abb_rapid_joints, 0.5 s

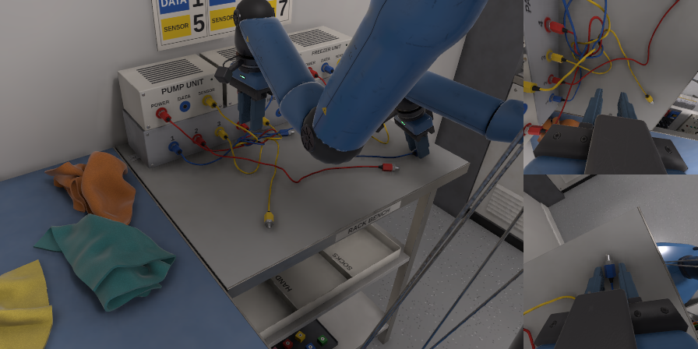R joints -5 -5 98 -24 -101 108, 376 -277 23, -11 -41 -91, -96 27 0, 28. L joints -11 21 91 -2 -113 -75, 543 132 152, 0 3 -100, -100 -8 0, 29. Torso joints 800. Base. Camera -162 613 629, 65 -48 -59, -58 -82 2
T_ROB_R: MoveAbsJ [-5.4,-5.3,97.7,-23.9,-100.8,108.1], vmax, fine, tool0;
T_ROB_R: g_MoveTo 28.0;
T_ROB_L: MoveAbsJ [-11.1,21.0,91.5,-1.9,-112.9,-75.0], vmax, fine, tool0;
T_ROB_L: g_MoveTo 29.3;
Set_torso [800.3];
Set_base [0.0,0.0,0.0];

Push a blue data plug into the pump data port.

T_ROB_R: MoveAbsJ [-9.4,-5.8,108.8,-24.4,-105.3,92.7], vmax, fine, tool0;
